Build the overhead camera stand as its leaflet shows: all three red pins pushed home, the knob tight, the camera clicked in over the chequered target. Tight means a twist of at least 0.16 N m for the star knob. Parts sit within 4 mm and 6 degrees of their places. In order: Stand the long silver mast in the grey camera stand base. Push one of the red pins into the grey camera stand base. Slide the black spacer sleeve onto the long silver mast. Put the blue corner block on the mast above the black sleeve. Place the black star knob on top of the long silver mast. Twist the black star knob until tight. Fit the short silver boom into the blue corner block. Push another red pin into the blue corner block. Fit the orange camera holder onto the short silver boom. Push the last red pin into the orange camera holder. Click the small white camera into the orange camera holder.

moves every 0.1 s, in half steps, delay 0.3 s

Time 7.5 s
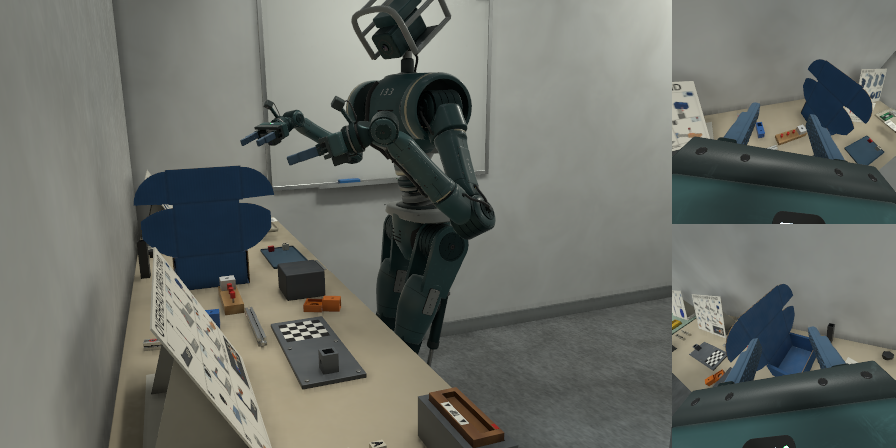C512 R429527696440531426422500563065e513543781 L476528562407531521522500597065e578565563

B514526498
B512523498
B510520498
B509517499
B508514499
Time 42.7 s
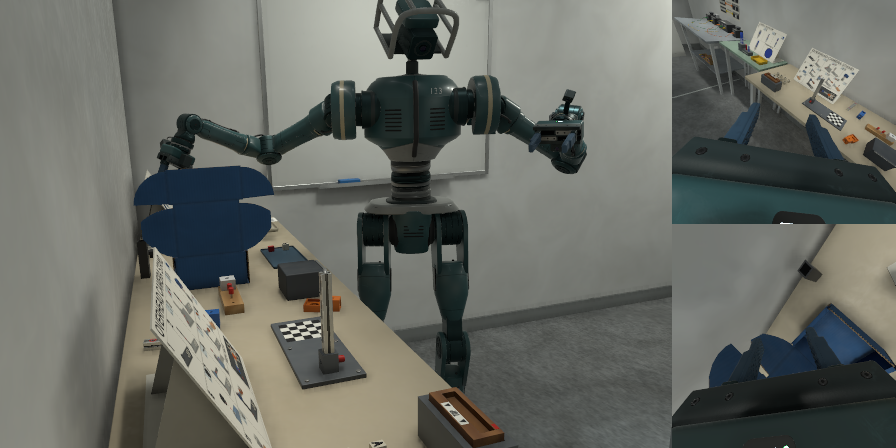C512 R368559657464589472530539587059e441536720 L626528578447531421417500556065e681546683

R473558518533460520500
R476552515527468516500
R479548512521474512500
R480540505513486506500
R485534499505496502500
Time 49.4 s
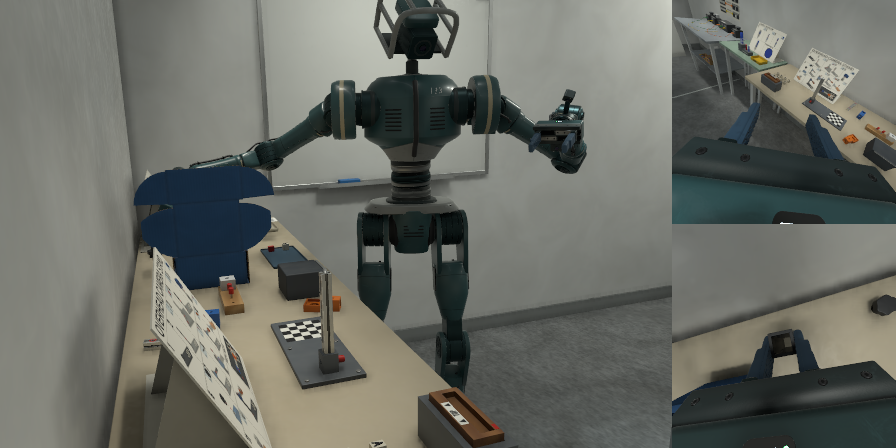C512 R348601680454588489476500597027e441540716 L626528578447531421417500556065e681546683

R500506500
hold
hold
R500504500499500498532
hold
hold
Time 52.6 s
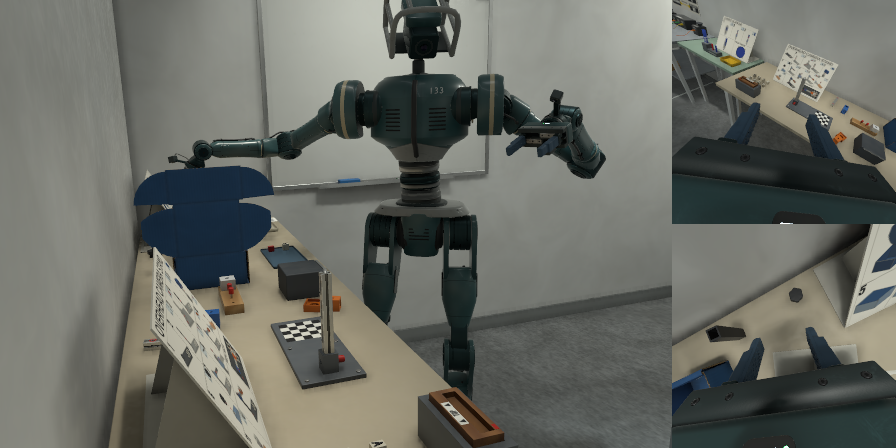C512 R358581718453588498496500600059e457534743 L607528562432531434430500572065e682546652

B513502453
B516503443
B516503442
B514503450
B510502465
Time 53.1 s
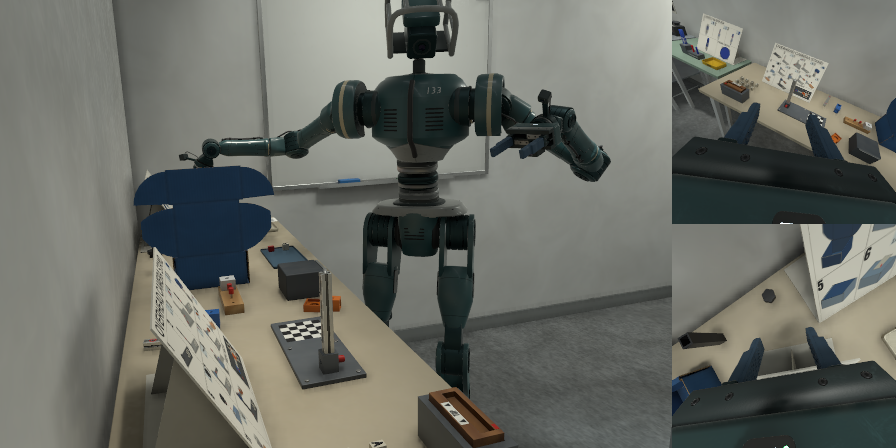C512 R363581738453588503507500600059e463534750 L592528554425531442439500579065e678546637

B505501484
hold
hold
hold
hold
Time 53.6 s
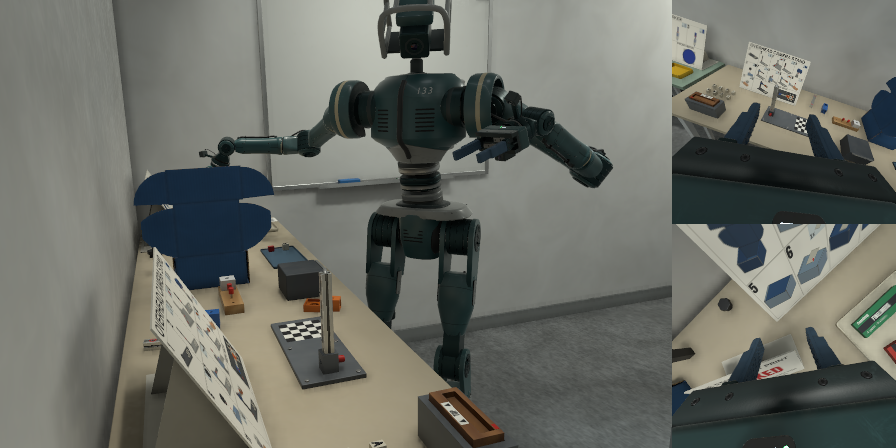C512 R373581762454588510523500597059e473534758 L570528545417531455452500588065e667546613

hold
R494502470500496500500
R487504439500490500500
R478504410501484502500
R474506391501482502500
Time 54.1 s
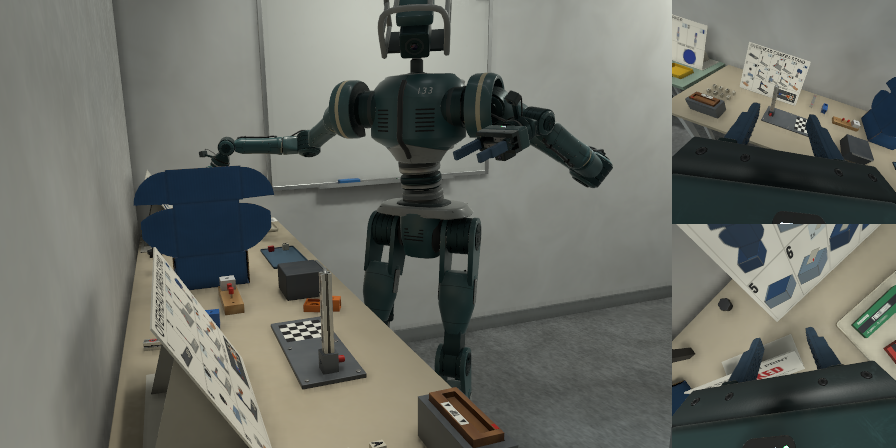C512 R372581762454588510522500597059e473534758 L571528545417531454452500588065e668546614

R471506379499482503500
R471508377498480501500
R473508376500478500500
R473506376501480502500
R473506376499480503500
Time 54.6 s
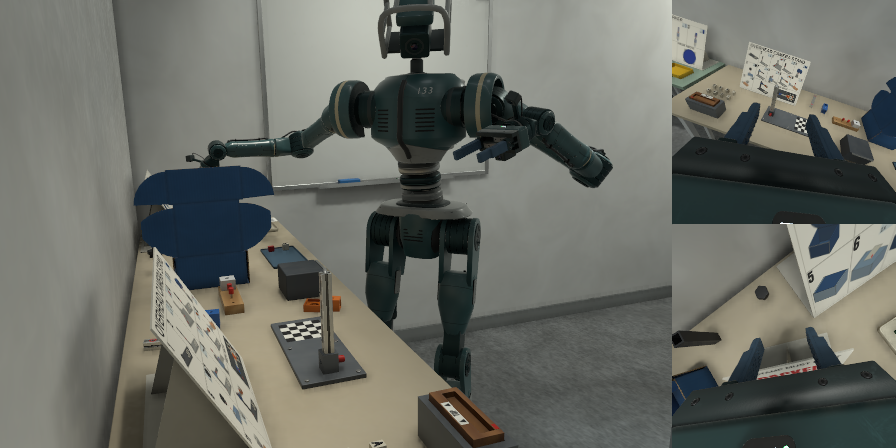C512 R366583734452588503507500600059e466534754 L571528545417531454452500588065e668546614

R473508378498480501500
R475508390498480501500
R479506399498482501500
R482506409498484501500
R482506421498488501500
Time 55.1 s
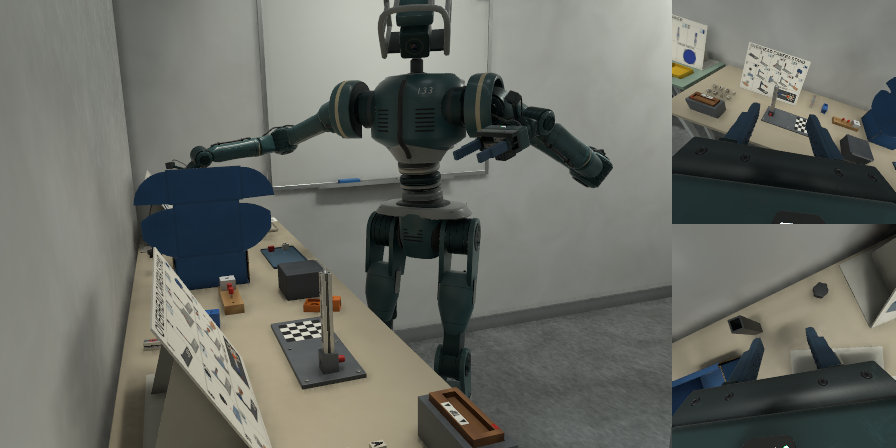C512 R358585701451587495489500599059e452529743 L571528545417531454452500588065e668546614

R482508432498490501500
R483514440501490502500
R488526462
R492528484
R496522495498498501500
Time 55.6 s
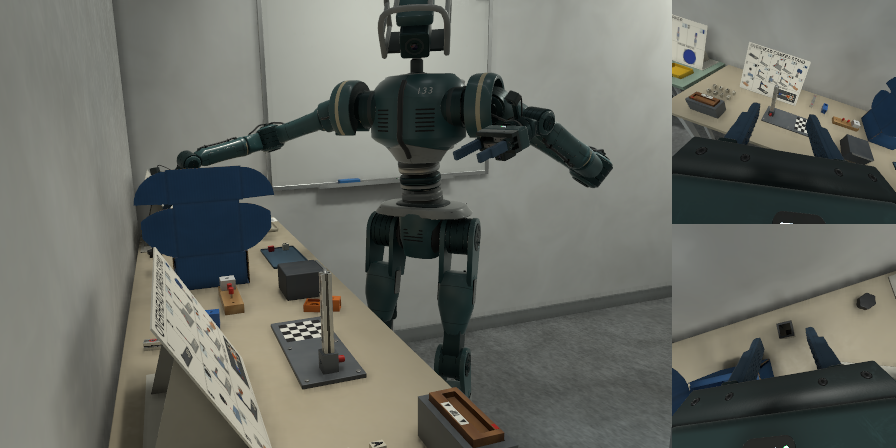C512 R354586682451587489478500598059e442526729 L571528545417531454452500588065e668546614

R497510497
R499504498
hold
hold
hold
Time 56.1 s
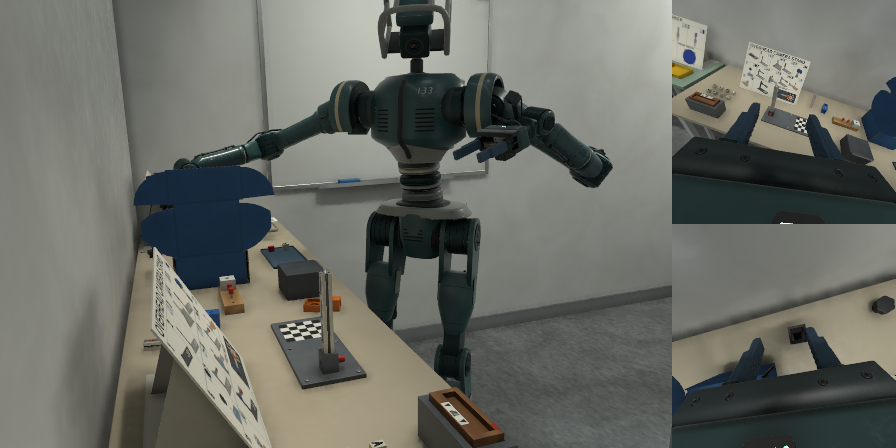C512 R352592677451586487475500597059e441532723 L571528545417531454452500588065e668546614

R495514517500502500500
R491530529
R489542523499502498500
R490544512
R492544501500502500500
R493538498
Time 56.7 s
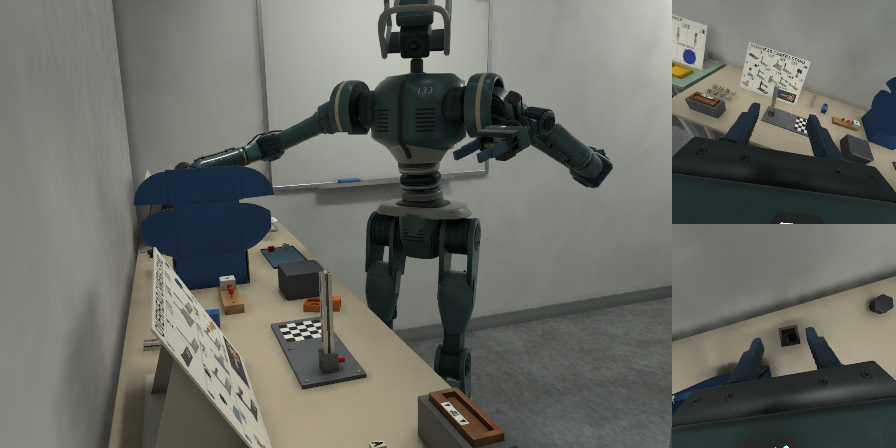C512 R351596681451587488476500597059e442533723 L571528545417531454452500588065e668546614

R495522498
hold
R500500500
R500500500500500500460
R500500500500500500460
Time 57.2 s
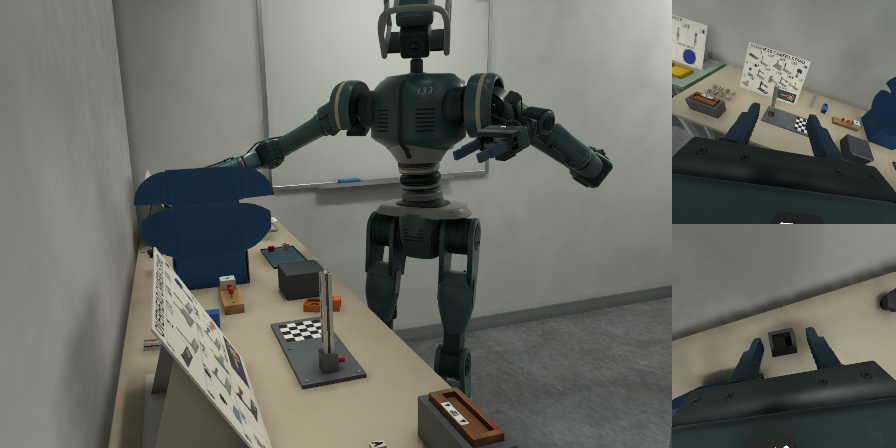C512 R349605681452587488477500597059e442539716 L570528545417531454452500588065e668546614

R500500500500500500460
R500500500500500500466
hold
hold
hold
hold
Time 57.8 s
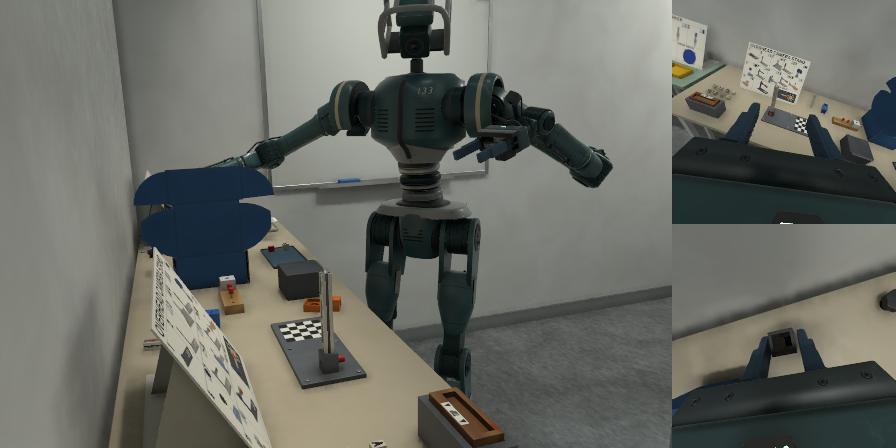C512 R349605681452587488477500597036e442539716 L571528545417531454452500588065e668546614

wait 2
R500496500
R500480500
R500458500
R501442502
R501434502
R499420503
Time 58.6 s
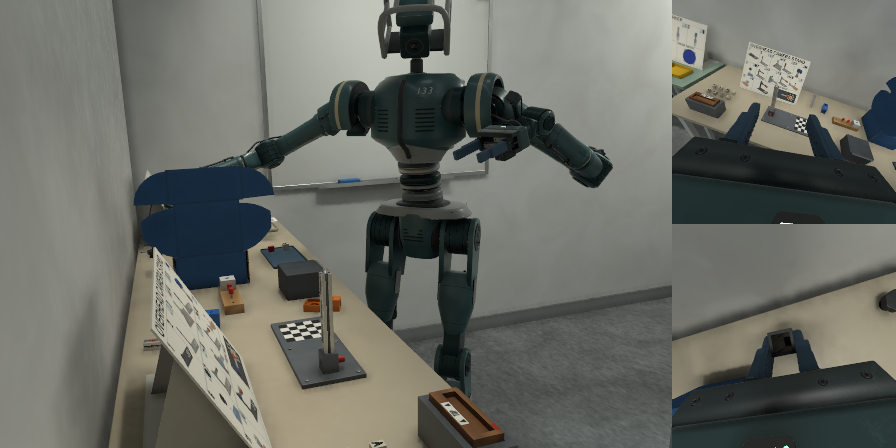C512 R349604681452587488477500597027e442538717 L570528545417531454452500588065e668546614

R499404503
R499394503
R501392502
R500398500
R498408501
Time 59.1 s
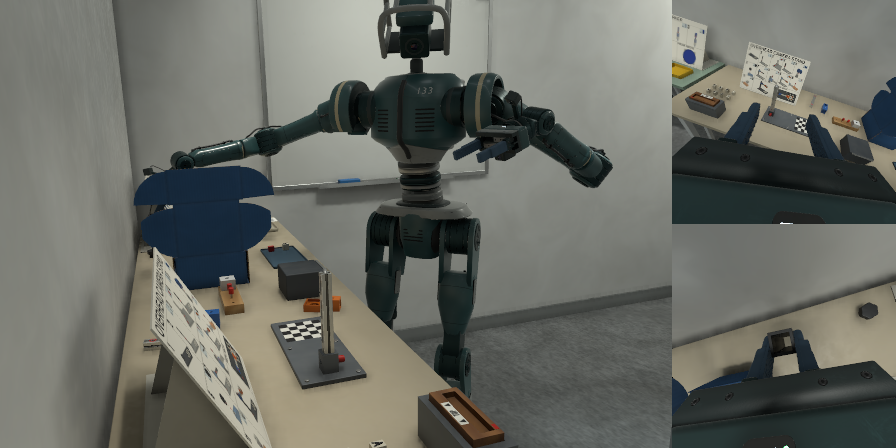C512 R349584681451587488477500597027e440527725 L570528545417531454452500588065e668546614

R498430501
R498452501
R500476500
R500492500
hold
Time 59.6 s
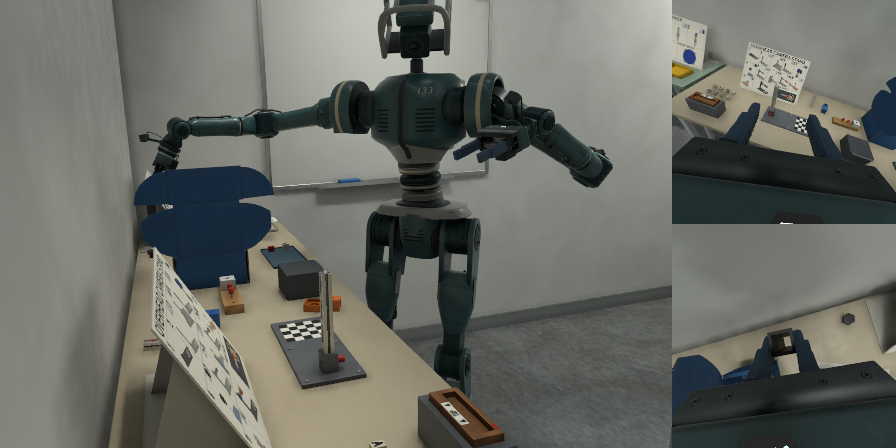C512 R349558681452587488476500597027e438513728 L571528545417531454452500588065e668546614

hold
hold
B501502498
B503506495
B506511491
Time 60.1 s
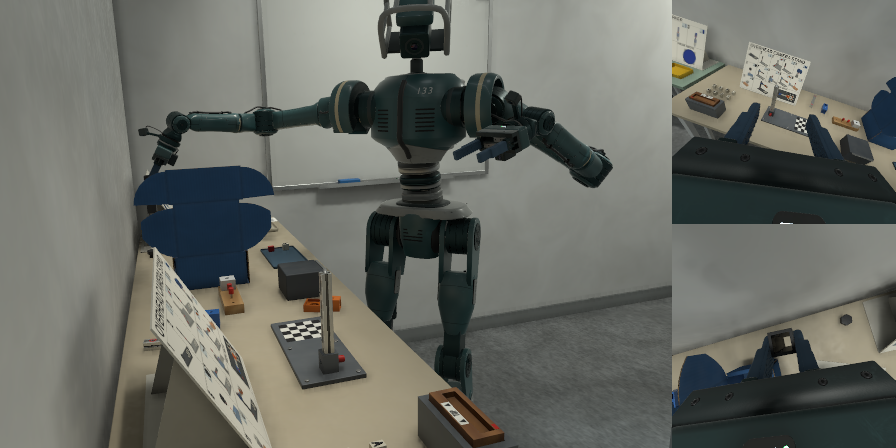C512 R349555681452587488476500597027e438512729 L571528545417531454452500588065e668546614

B509516488
B511520485
B513524482
B515527478
B516530476
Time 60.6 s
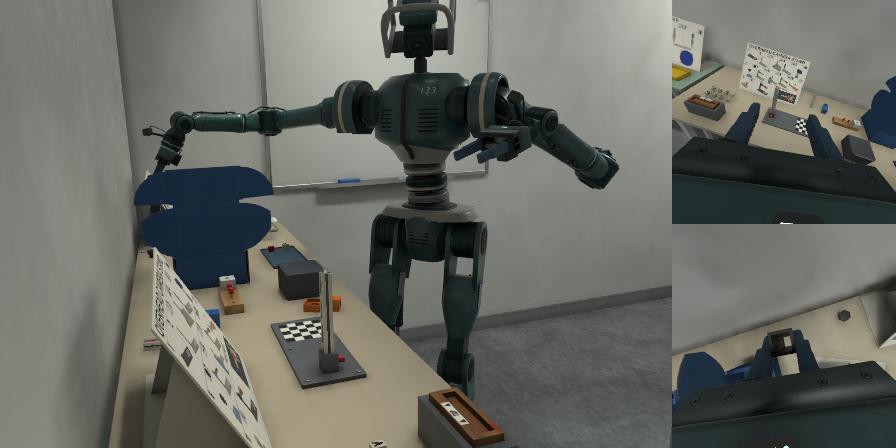C512 R352555682451587489479501598027e442512727 L570528540415531457455500589065e669546607

B518533474
B519535473
B521536471
B521536470
B521537470
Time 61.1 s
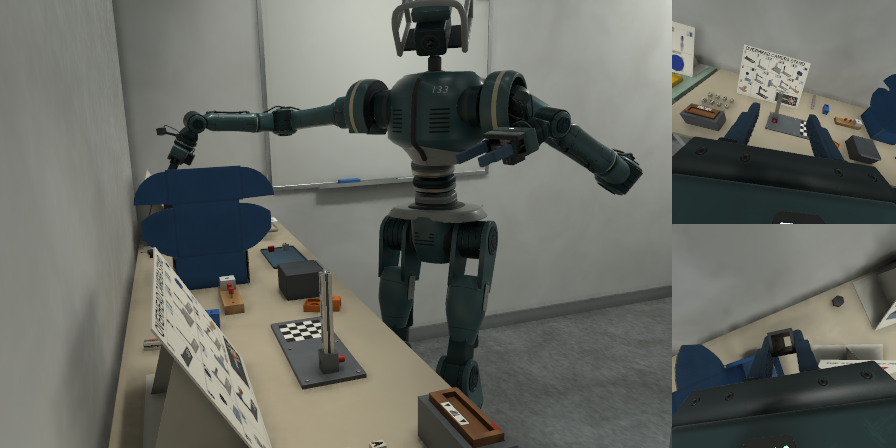C512 R362555686451587493488501599027e455512723 L567528525412531464463500593065e671546584

B521537470
B520537471
B519535472
B519533474
B518530475
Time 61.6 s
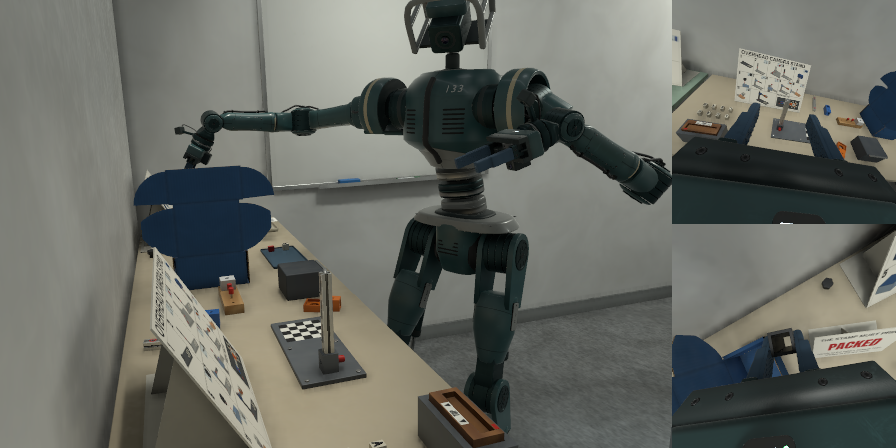C512 R376555688450587499499500600027e472512715 L561528505408531474473500596065e671546553

B515528478
B513525480
B511521484
B509517487
B507512490
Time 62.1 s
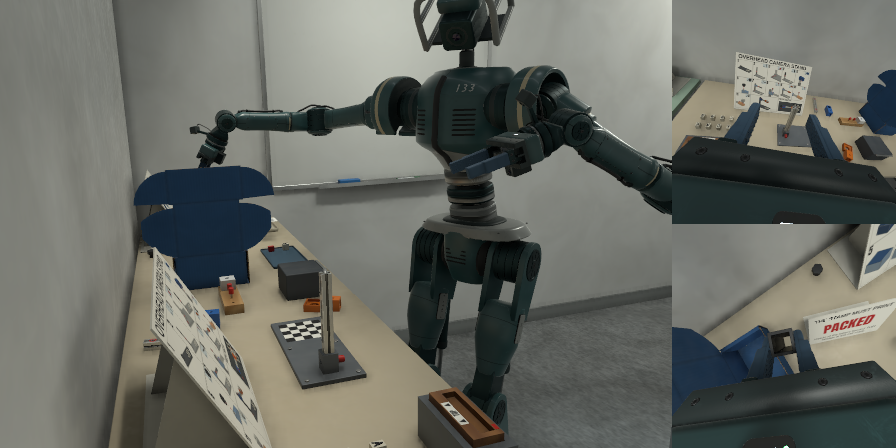C512 R386555689450587503508500600027e486512706 L555528491407531482481500598065e669546526

B505508493
hold
B500503498
B501505496
B502510493
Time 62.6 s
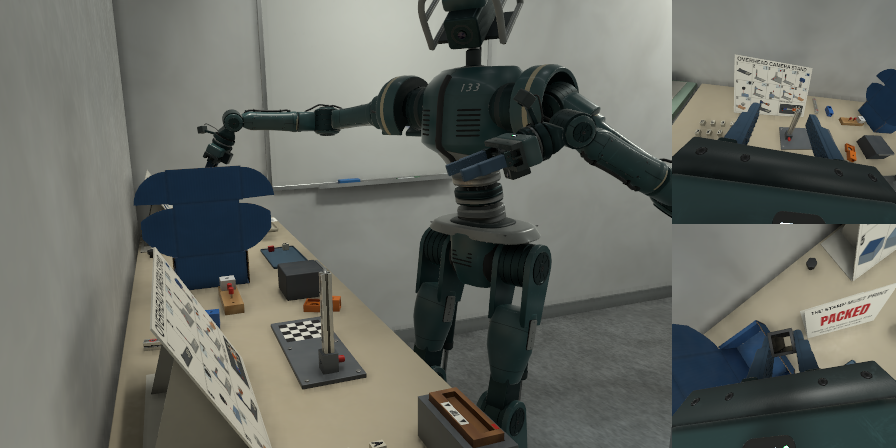C512 R392555689450587506512500599027e492512702 L551528483406531487486500599065e666546513

B503515490
B504519486
B505522483
B505526481
B506529479
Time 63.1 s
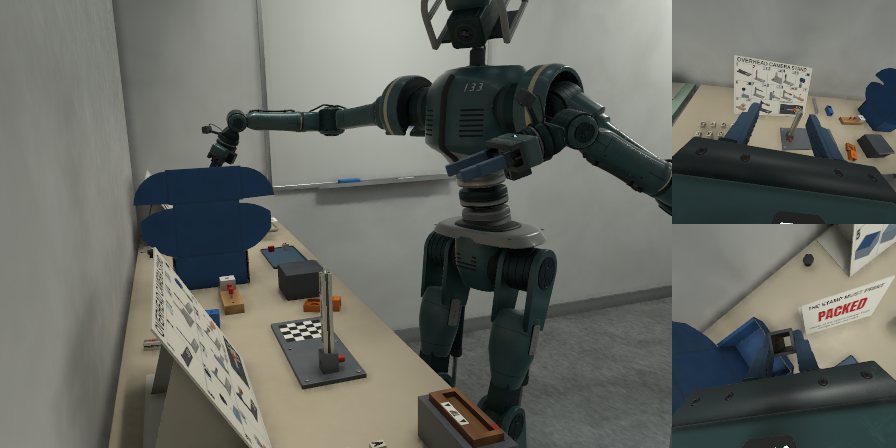C512 R396555690451587507515500599027e496512700 L550528480406531489488500599065e666546509

B507532476
B507534475
B507535474
B508536473
B508538472
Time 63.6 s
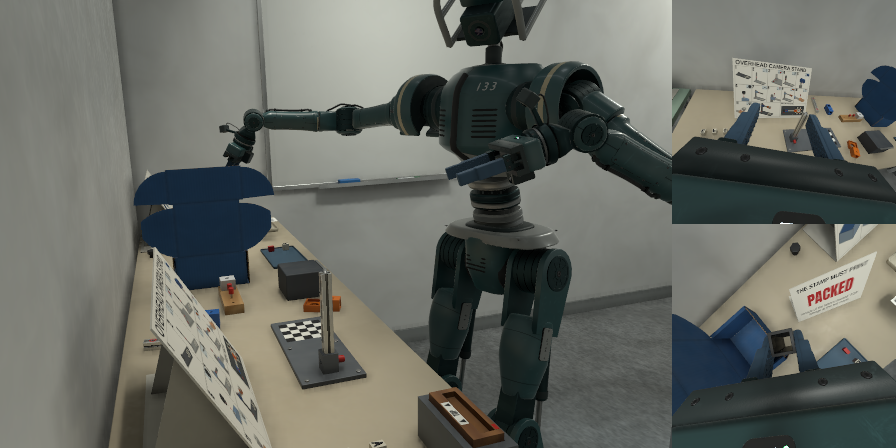C512 R410555691451587511523501597027e510512694 L547528470405531496496500600065e665546490

B508538471
B508538472
B508537472
B508536473
B508534475
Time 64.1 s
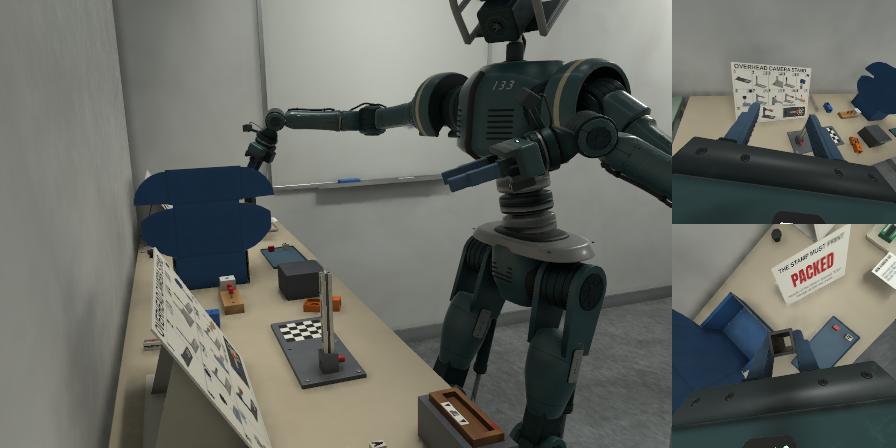C512 R427555691453587515531500595027e528512684 L543528458405531505506500600065e662546465

B507532477
B506529478
B505526480
B505523483
B504520486
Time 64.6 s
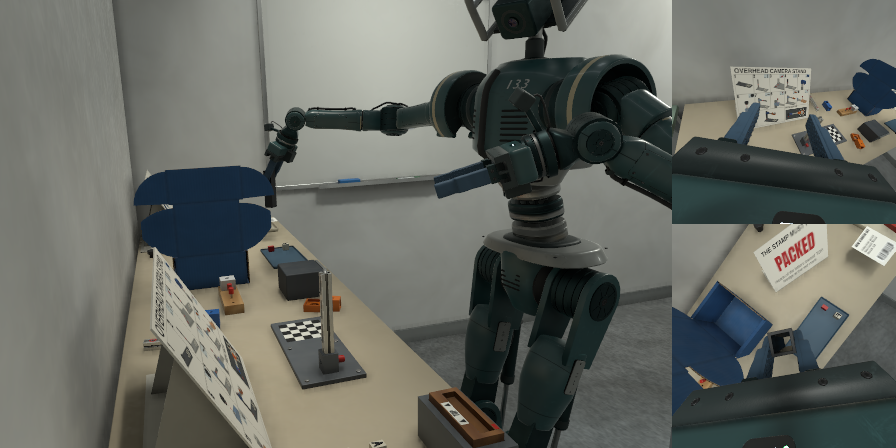C512 R445555689454587520541500591027e544512673 L536528445406531515516500599065e655546442

B503515489
B502511492
B501507495
hold
hold
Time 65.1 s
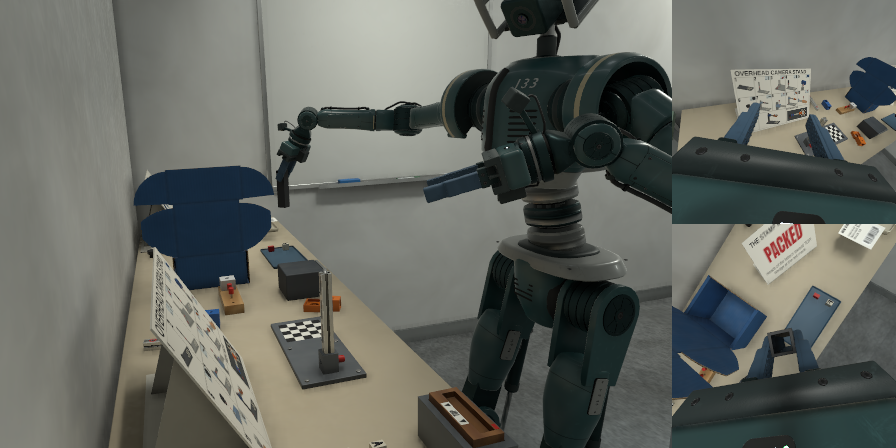C512 R455555688456587523546500589027e553512665 L532528439407531521522500598065e651546428

hold
hold
hold
R501498497500502500500
R503490486494508500500
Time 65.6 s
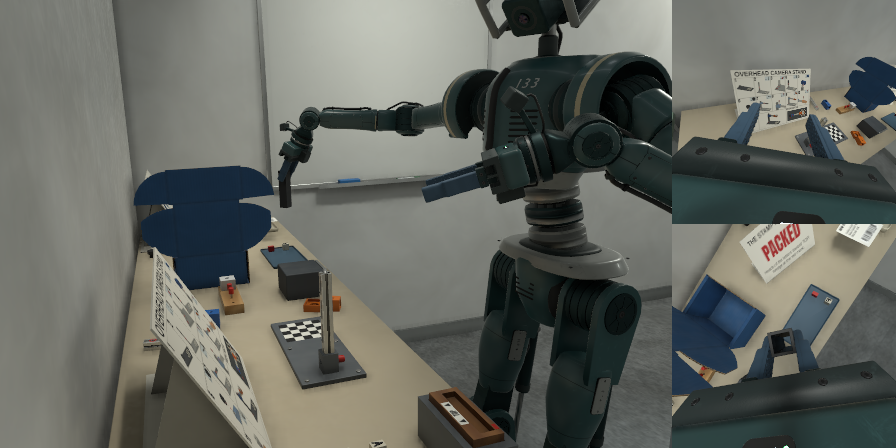C512 R456555688456587523547500588027e554512664 L532528439407531521522500597065e650546426

R505480473487516500500
R510466456482526502500e498502501
R511456443477534502500e499508498
R515450429470542500500e492502496
R514444421467546501500e485498495
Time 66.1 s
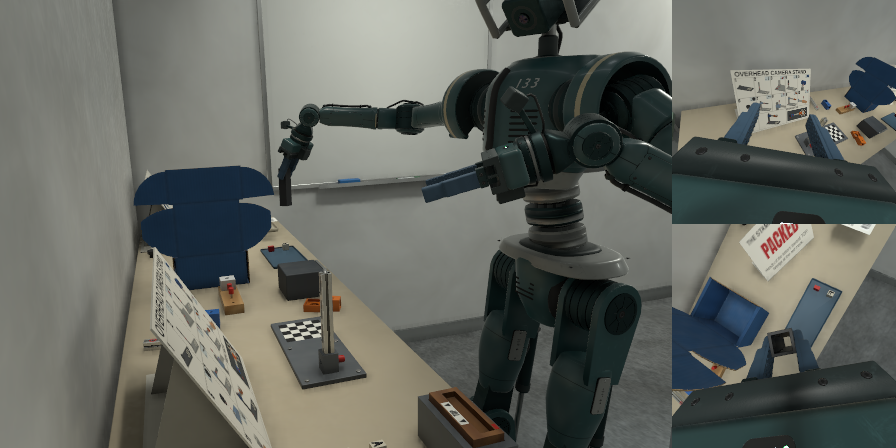C512 R457552684457588521554506584027e555511664 L532528439407531521522500597065e650546426

R516440415468550501500e482502492
R518444413468550499500
R518448413467550497500
R516456409469552496500
R516462407470552494500e456516471
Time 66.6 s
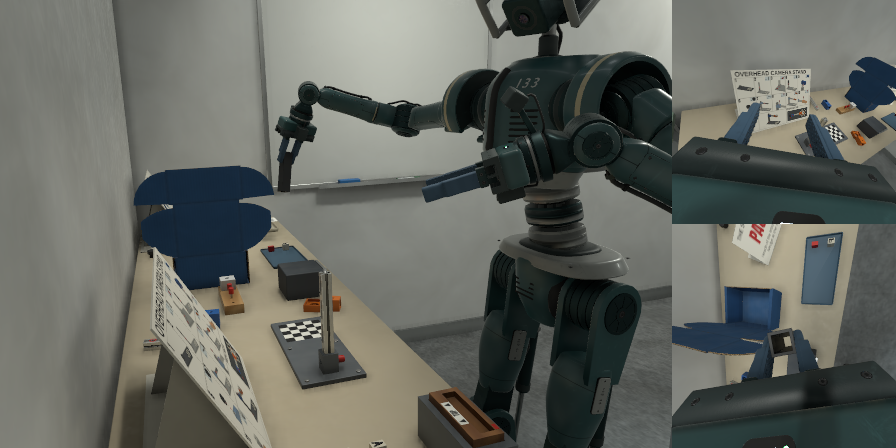C512 R461538663463592513583526550027e552512663 L532528439407531521522500597065e650546426

R517472405470552494500e465500479
R519482400470552494500e473492484
R520490397471554491500e476488485
R520496397473554489500e475490483
R520498397473554489500e472490480
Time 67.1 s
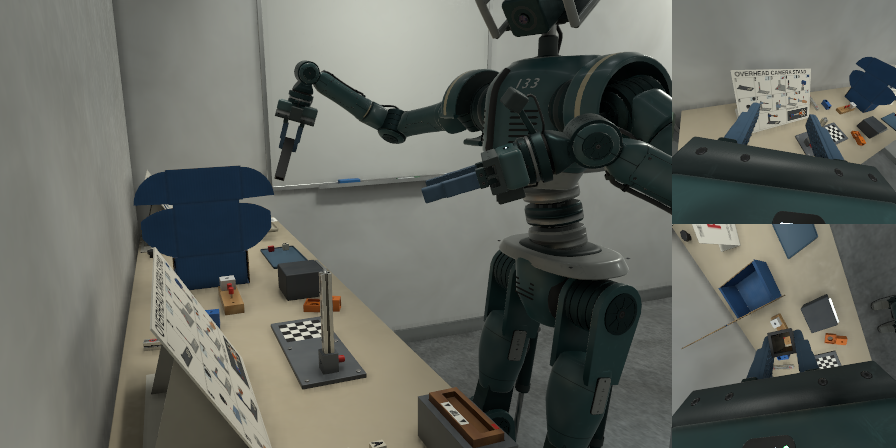C512 R466528639471596503596529498027e543516657 L532528439407531521522500597065e650546426

R522498395474554488500e471490479
R522498395476554487500e471484479
R522498395476554485500e470480477
R520498397478554485500e469484473
R520498397479554484500e464494464
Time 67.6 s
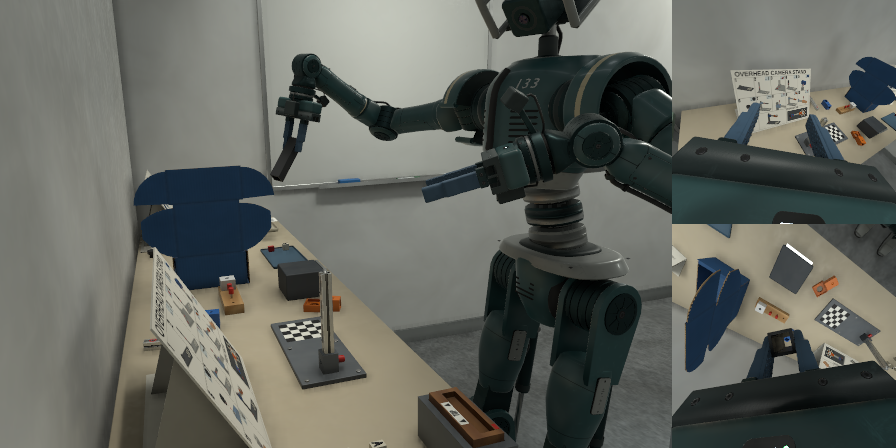C512 R471527612480598493583513446027e536513652 L532528439407531521522500597065e650546426

R520498397479554482500e466492465
R522498396481554481500e464494460
R522496396482556479500e462498452
R520496397482556479500e463492450
R520496397484554478500e468492452
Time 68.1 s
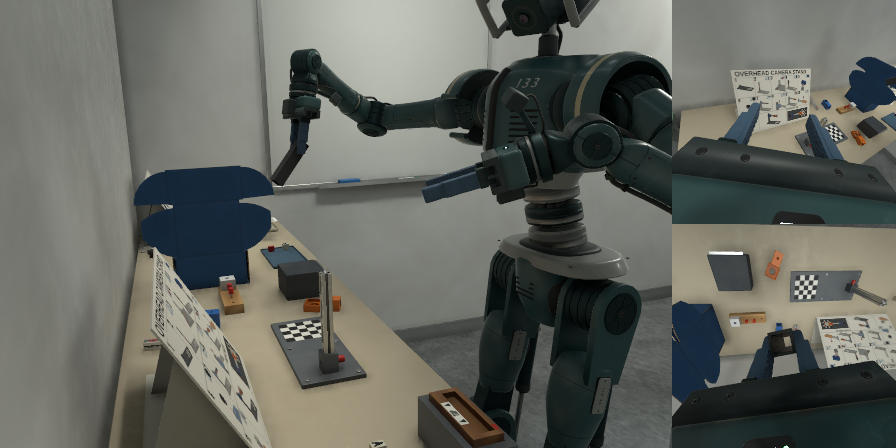C512 R477527584488598483546490412027e527509644 L532528439407531521522500597065e650546426

R521498399486554478500e468498448
R521498399487554475500e468502441
R521500399486554473500
R521502399488552472500
R521508399490552472500
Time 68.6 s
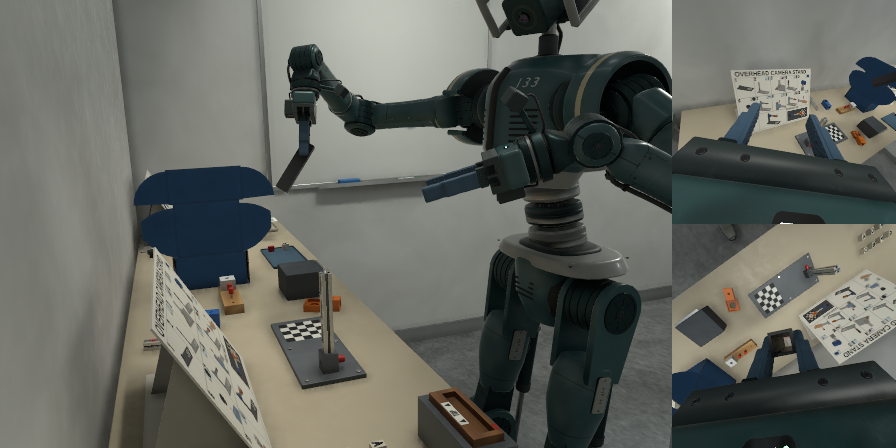C512 R482526556497596473494473404027e517508630 L532528439407531521522500597065e650546426

R519514400490552472500
R520522402492552471500
R519528406494552470500
R519534406493552469500
R519534406493550469500
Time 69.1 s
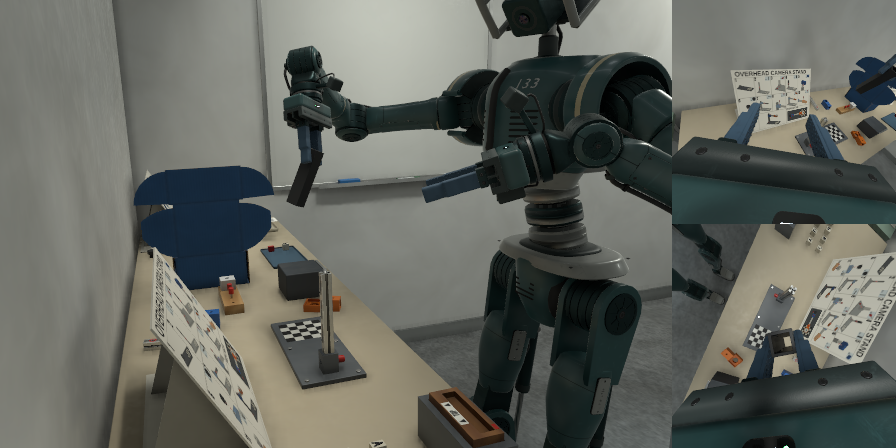C512 R488528529506593463443473422027e510510612 L532528439407531521522500597065e650546426

R518532415496546470500
R516528426497540473500
R511530443497530480500
R507534459497520486500
R505536479499512492500
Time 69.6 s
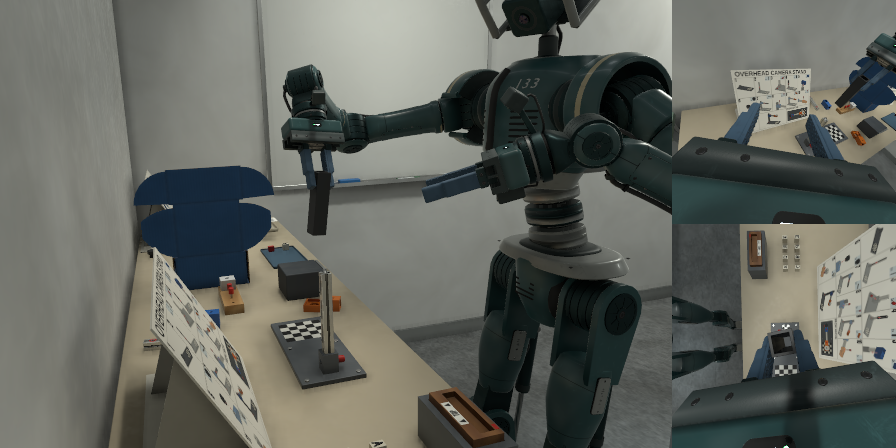C512 R493537504514588455410493457027e509516595 L532528439407531521522500597065e650546426

R502534493
R500524500
R501514502
R501506502
hold
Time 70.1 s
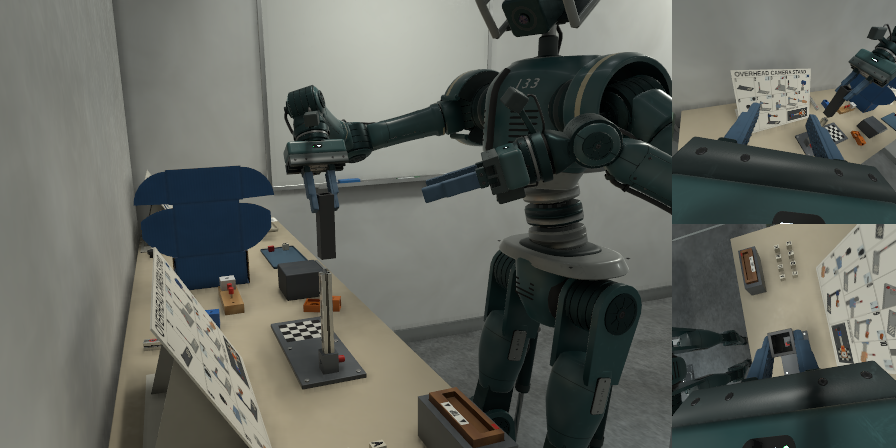C512 R494546497516586452405501470027e510522589 L532528439407531521522500597065e650546426

hold
R498514505
R495524510500502500500
R495522510
R498512505
